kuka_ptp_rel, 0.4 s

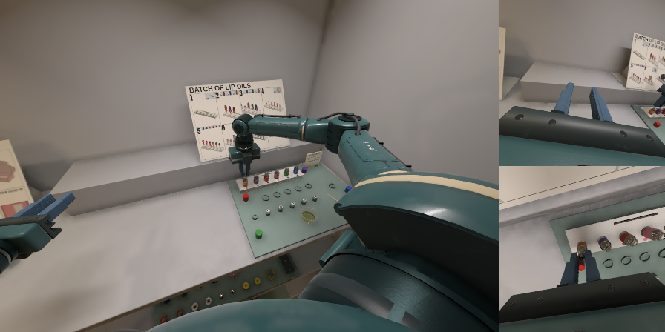R joints 83 54 -91 80 87 -83 44, 524 -355 96, 0 0 -100, -31 -95 0, 13. L joints -61 135 33 118 -36 -43 -36, 562 141 244, 86 -50 -14, -50 -86 0, 32. Torso joints 415. Base. Head -37 38. Camera 98 -53 536, 63 -48 -61, -61 -79 0

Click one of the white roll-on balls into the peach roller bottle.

R: PTP_REL {A1 -1.64, A2 -0.10, A3 -0.20, A4 -0.22, A5 -0.67, A6 1.68, A7 0.00}
R: GRIP(7.2)
